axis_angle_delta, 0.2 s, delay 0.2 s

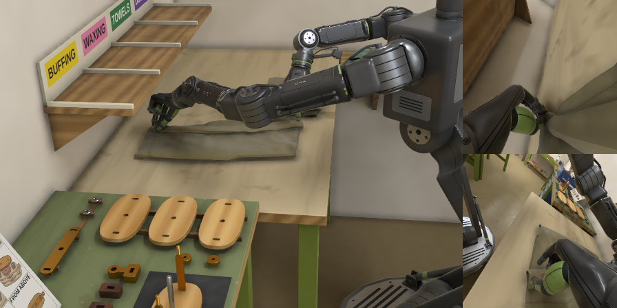R 438 62 55, 1 0 -100, -43 90 0, 14, tips 15 26 125, 15 68 125, 7 43 74, -10 40 66, -22 39 59. L 739 373 34, 35 38 -86, -92 30 -24, 0, tips 15 -36 126, 24 -50 126, 7 -50 127, -10 -43 56, -22 -42 51. Base. Camera -748 1417 855, 66 -59 -46, -68 -73 -4

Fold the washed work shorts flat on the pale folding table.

right position: -0.4 -0.1 -3.6; rotation: -0.02 0.04 1.00 6.4; gripper: 1.4; thumb: 0.0 0.1 -0.1; index: -0.1 0.0 0.0; middle: 0.0 0.0 0.0; ring: 0.0 0.0 0.0; little: 0.0 0.0 0.0
left position: 0.0 0.0 0.0; thumb: 0.1 -1.6 -0.5; index: -0.2 0.7 -0.3; middle: -0.2 0.9 -0.5
